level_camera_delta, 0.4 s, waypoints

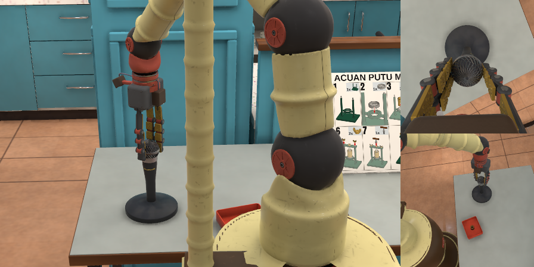R -134 673 1398, 0 100 0, -46 0 -89, 50. Camera 855, 0 41 91, 100 0 0

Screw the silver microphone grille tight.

R500500499500506500492
